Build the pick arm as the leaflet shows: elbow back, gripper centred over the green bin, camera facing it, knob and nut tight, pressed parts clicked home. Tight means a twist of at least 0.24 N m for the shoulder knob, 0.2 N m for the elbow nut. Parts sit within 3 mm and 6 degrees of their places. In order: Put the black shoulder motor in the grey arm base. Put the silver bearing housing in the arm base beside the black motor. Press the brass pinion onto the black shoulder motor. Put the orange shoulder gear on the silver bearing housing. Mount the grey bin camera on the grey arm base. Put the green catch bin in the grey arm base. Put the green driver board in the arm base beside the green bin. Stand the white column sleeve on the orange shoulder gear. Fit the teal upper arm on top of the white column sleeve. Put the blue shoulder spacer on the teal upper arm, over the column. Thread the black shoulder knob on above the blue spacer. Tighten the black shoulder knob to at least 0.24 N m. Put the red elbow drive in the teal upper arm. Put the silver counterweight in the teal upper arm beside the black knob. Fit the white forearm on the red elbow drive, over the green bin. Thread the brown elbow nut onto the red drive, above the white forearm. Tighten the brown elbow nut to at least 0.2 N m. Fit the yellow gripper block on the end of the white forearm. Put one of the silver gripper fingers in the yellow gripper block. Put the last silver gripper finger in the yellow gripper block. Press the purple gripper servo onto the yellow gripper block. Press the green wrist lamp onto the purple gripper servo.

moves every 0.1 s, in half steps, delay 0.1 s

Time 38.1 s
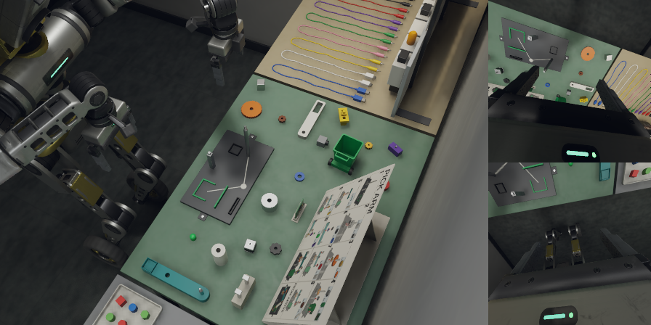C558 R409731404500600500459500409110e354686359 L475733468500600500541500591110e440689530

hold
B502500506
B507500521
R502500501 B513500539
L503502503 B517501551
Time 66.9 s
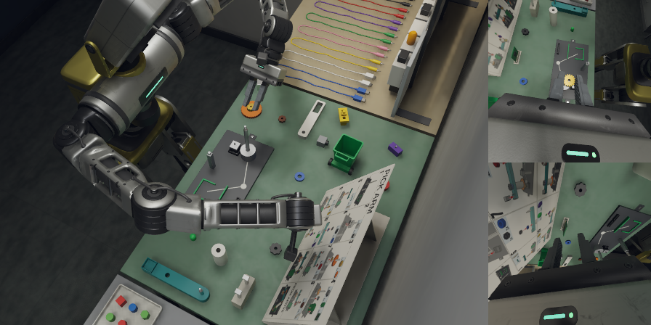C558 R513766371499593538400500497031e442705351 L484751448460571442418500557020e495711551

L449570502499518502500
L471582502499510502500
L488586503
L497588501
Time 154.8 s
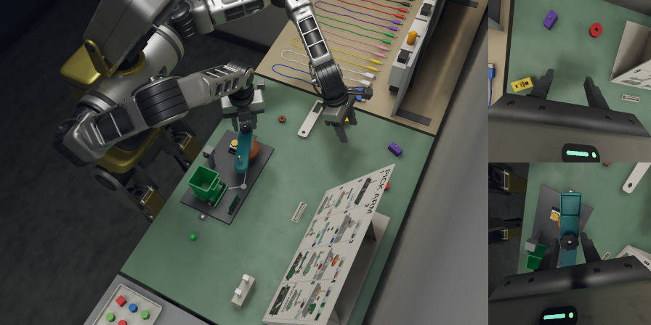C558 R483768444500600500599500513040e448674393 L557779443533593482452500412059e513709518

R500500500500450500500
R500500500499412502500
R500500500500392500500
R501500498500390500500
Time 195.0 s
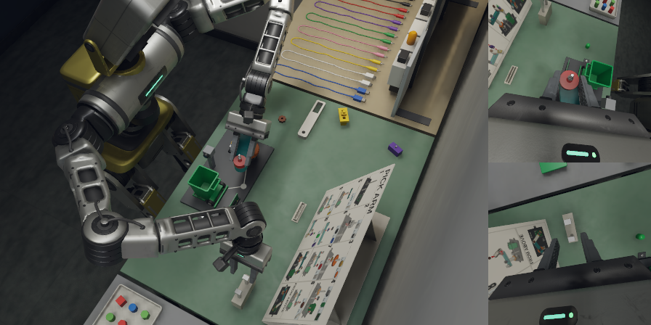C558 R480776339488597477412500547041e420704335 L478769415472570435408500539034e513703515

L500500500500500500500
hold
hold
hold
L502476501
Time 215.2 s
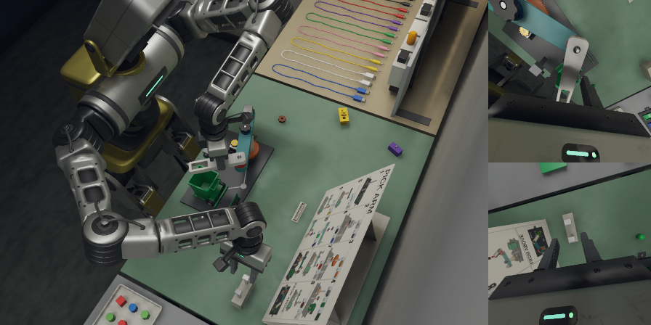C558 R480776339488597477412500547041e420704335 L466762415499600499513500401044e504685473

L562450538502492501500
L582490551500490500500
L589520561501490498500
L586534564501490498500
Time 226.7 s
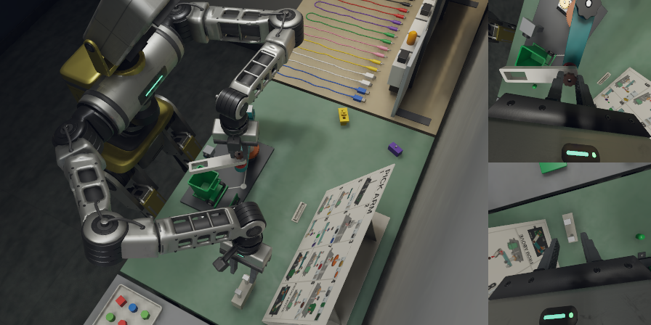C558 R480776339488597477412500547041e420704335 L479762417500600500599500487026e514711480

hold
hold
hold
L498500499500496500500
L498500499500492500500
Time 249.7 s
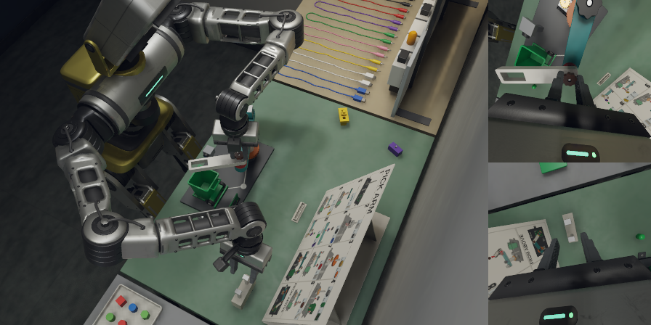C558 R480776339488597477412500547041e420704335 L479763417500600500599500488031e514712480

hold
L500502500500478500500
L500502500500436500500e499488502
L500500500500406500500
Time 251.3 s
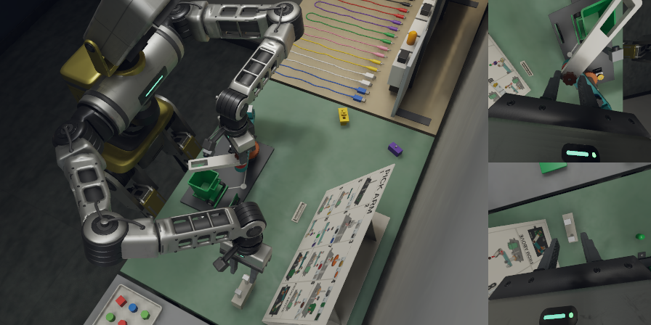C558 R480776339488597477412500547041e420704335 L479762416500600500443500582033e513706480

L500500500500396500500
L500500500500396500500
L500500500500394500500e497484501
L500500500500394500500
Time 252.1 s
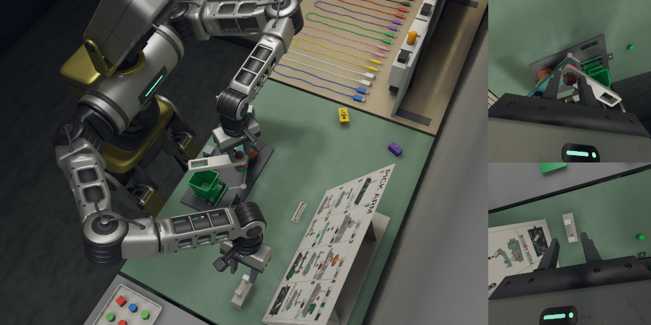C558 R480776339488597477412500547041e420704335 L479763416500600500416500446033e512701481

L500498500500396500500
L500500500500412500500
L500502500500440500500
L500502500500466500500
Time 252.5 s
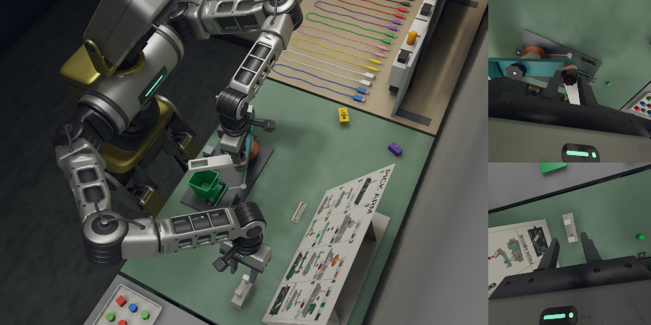C558 R480776339488597477412500547041e420704335 L479763416500600500473499404033e511698481

hold
hold
hold
L500500500500500500467
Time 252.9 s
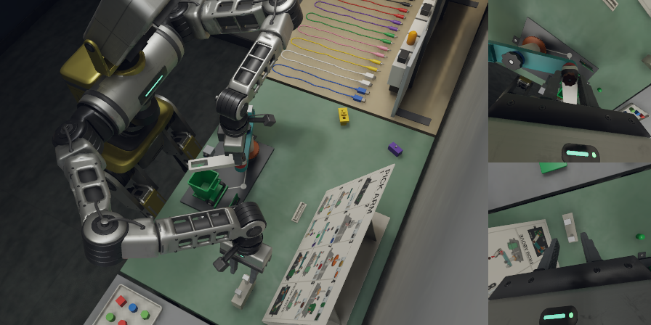C558 R480776339488597477412500547041e420704335 L479763416500600499488499401033e511697481

hold
hold
hold
L500500500502524501500
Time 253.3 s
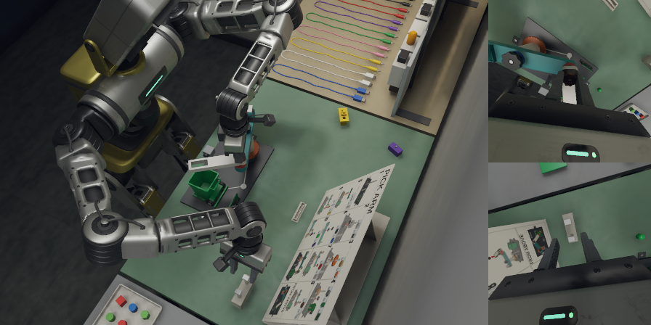C558 R480776339488597477412500547041e420704335 L479763416500600499488499401023e511697481

L500500500500566500500
L500500500500596500500
L500500500500606500500
L500500500500608500500
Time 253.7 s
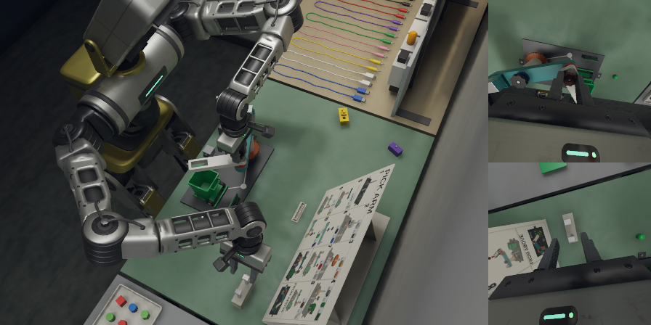C558 R480776339488597477412500547041e420704335 L479763416499600500441500419023e512700480

L500500500500608500500e502506501
L500500500500608500500
L500500500500608500500
L500498500498606499500
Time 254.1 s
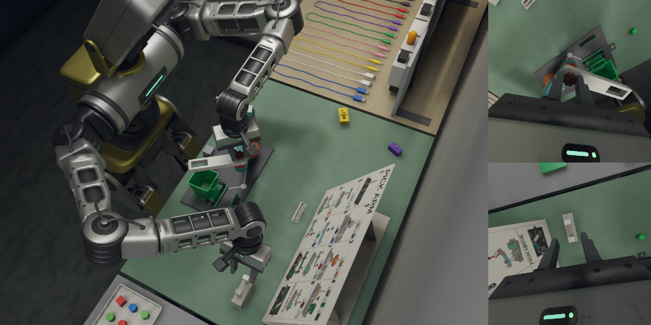C558 R480776339488597477412500547041e420704335 L479763416500600500401500485023e512702480

L500498500498606499500
L500498500500608500500
L500498500500608500500
L500498500500608500500
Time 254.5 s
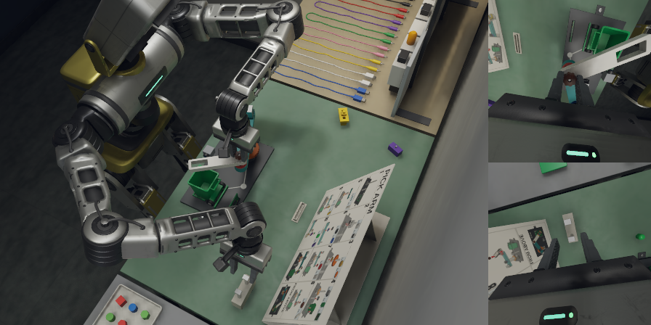C558 R480776339488597477412500547041e420704335 L479763416500600500414500551023e513705480

L500498500500608500500
L500498500500608500500e502506501
L500498500500608500500
L500498500500608500500
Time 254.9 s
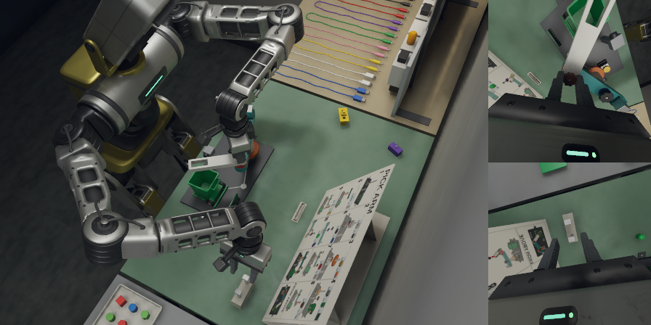C558 R480776339488597477412500547041e420704335 L479763416500600500485500599023e513707480

L500498500500608500500
L500498500500608500500
L500498500500608500500
L500498500500608500500
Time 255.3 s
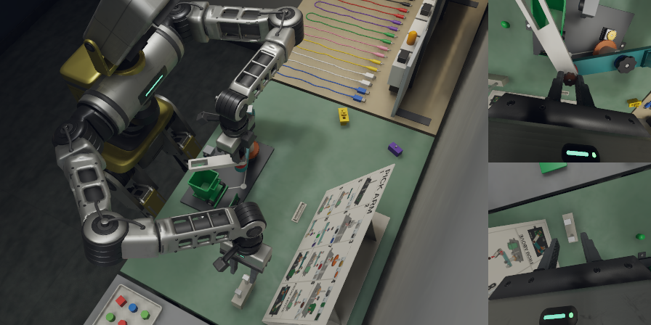C558 R480776339488597477412500547041e420704335 L479763416500600500559500581023e513710480

L500498500500610500500e500504500
L500498500500586500500
L500498500500546500500
hold
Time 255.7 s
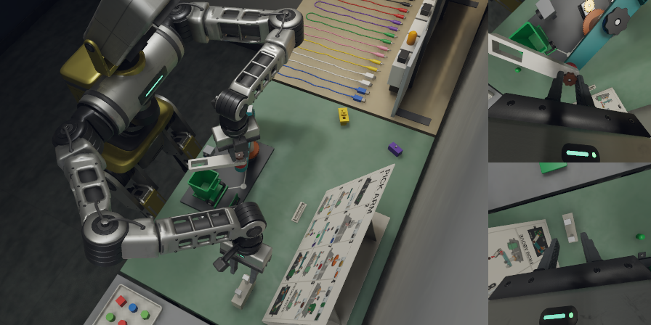C558 R480776339488597477412500547041e420704335 L479763416500600500595500531024e513711480

hold
hold
L500498500500502500510
L500498500500502500509
hold
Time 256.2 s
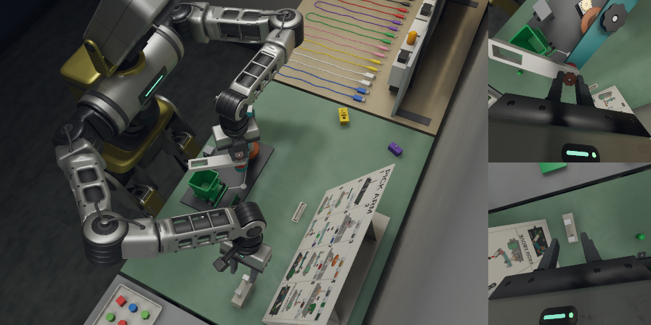C558 R480776339488597477412500547041e420704335 L479763416500600500597500526025e513711480

hold
hold
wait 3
L500502500
hold
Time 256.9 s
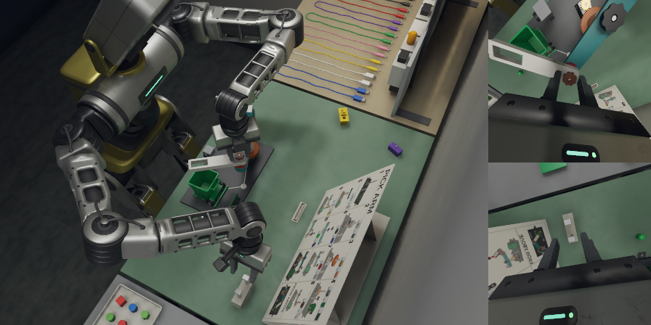C558 R480776339488597477412500547041e420704335 L479763416500600500597500525032e513711480

hold
hold
L502476501
L507450505500498500500
L526440520500488500500
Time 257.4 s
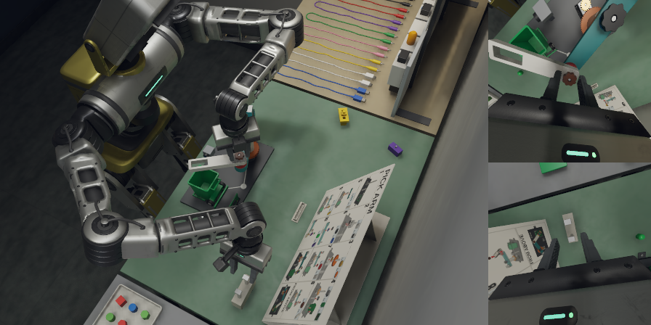C558 R480776339488597477412500547041e420704335 L479761416500600500597500525032e513710480

L549448537500476500500
L570476550500468500500
L579506559500462500500
L584524563502460501500e506514586
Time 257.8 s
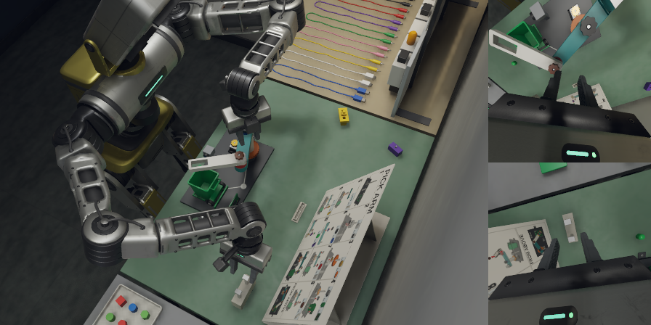C558 R480776339488597477412500547041e420704335 L488751423500600499592500539033e515706490

L585528561502460501500e501512583
L583526560500460500500
L583526560500462500503
L583526560501462498500
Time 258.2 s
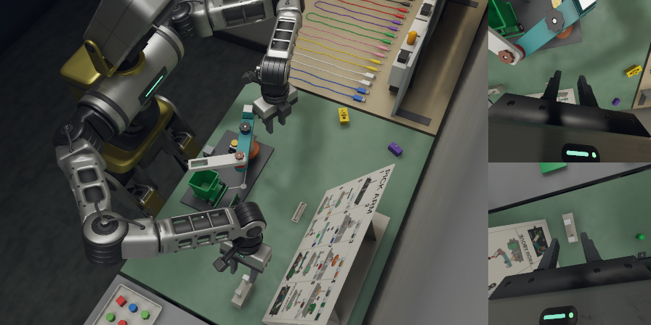C558 R480776339488597477412500547041e420704335 L506757436499600500576501564033e515709508

L583526560501460498500
L583526560500460500500
L585526561500460500500
L585526561501462498500
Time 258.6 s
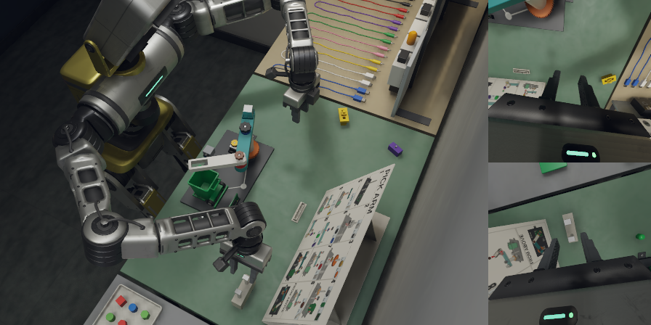C558 R480776339488597477412500547041e419704335 L524762449499600500555501584036e513713520

L583526560501462498500
L583524560500460500500
L582528562500460500500e492504518
L579538559501462498500
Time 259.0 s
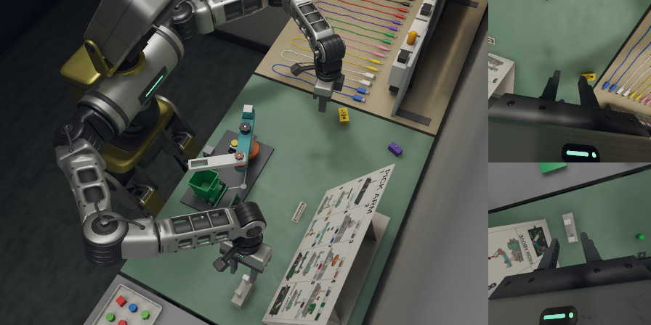C558 R480776339488597477412500547041e419704335 L542768462499600500528500596036e511716527

L573550554501466498500
L557566540500474500500
L537574525500482500500
L519566512
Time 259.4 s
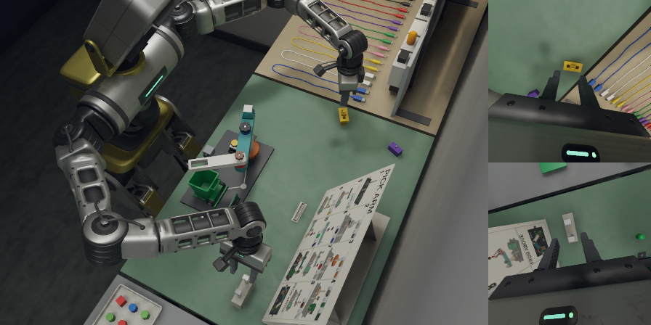C558 R480776339488597477412500547041e420704335 L556776473499600500506500600036e510719528

L507548505501498498500
L502526501
hold
hold
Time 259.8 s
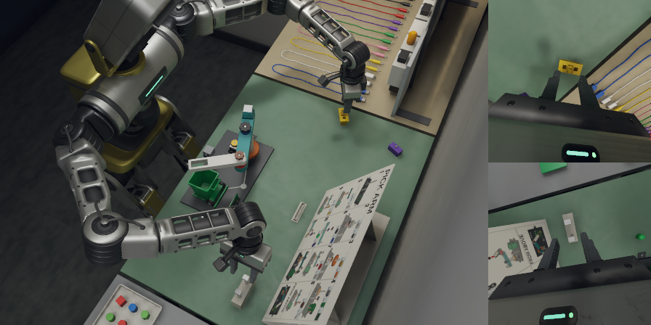C558 R480776339488597477412500547041e420704335 L559789475500600500500500600036e510723527

hold
hold
L499514502
L497530501
L497540501
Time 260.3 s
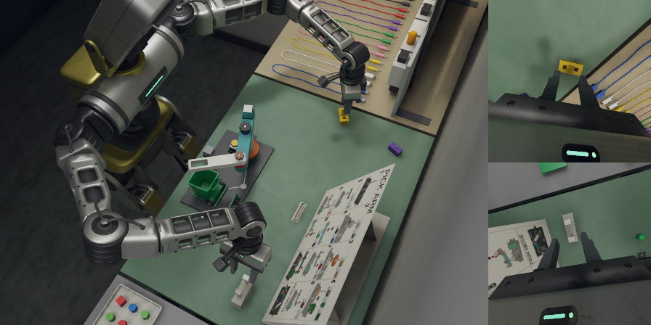C558 R480776339488597477412500547041e420704335 L559790475500600500500500600036e510723527

L500536500
L499530502
L500520500
L500512500
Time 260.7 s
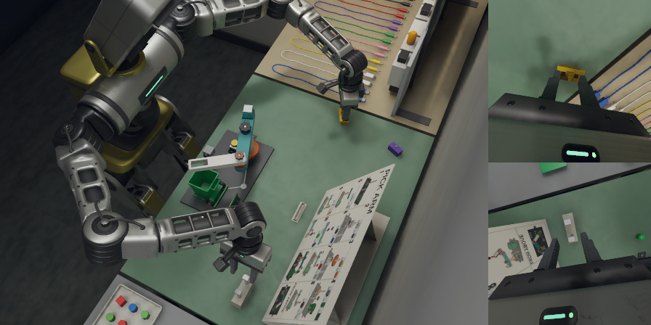C558 R480776339488597477412500547041e420704335 L559797476500600500500500600036e510726526

L500504500
hold
L500498500500500500465
hold
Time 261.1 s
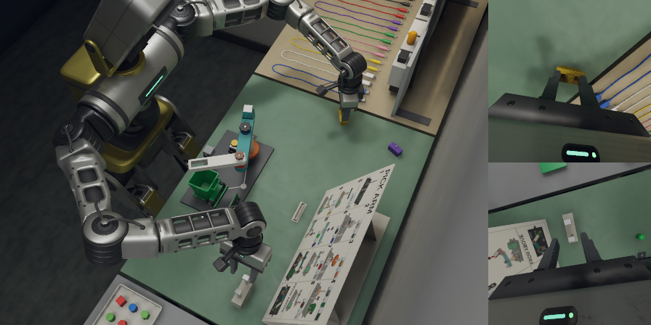C558 R480776339488597477412500547041e420704335 L559799476500600500500500600036e510727526

hold
hold
L500500500
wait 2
L500478500
L500450500
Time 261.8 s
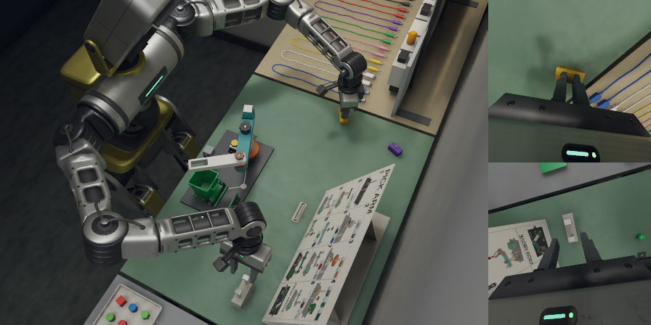C558 R480776339488597477412500547041e420704335 L559799476500600500500500600012e510727526

L496422498498498499500
L490406493500494500500
Re498500499 L475402487500488500500e497460512
L458408475500482500500
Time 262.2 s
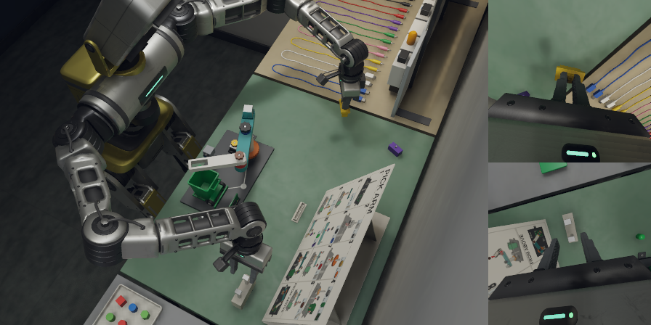C558 R480776339488597477412500547041e420704335 L558787475500600500499500600012e510722529

L441424465502474501500
L427440457501468503500
L418456453499464502500
L416468452499462502500
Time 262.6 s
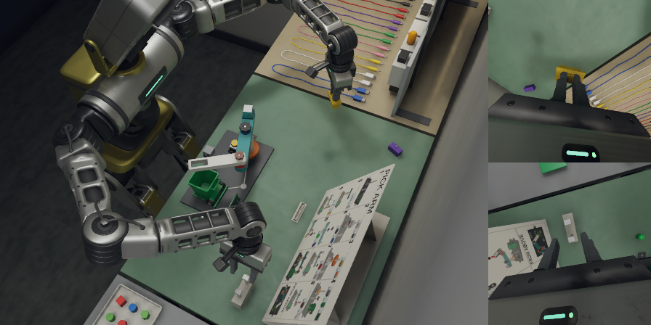C558 R480776339488597477412500548041e420704335 L546767468500600500480500598012e509715530

L416474452499462502500
L417476450500462500500
L417474450500462500500e510482472
L416474452499462502500e511478465
